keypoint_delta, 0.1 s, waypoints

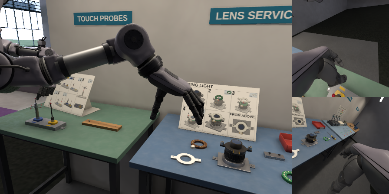R 82 195 498, 6 100 5, 99 -5 -10, 96, tips 15 -12 123, 26 105 124, 5 106 125, -16 106 122, -40 102 103. L -580 313 1052, -42 91 -7, -40 -11 91, 14, tips 15 -26 124, 22 -67 125, 5 -43 74, -11 -40 66, -27 -38 59. Base. Camera 1399, 1 28 96, 100 -2 0

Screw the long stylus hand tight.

R500501499499500500499499500t500500500 L485497473498500502502500494t500500500i500500500m500499499r500500500l500500499 B500500500
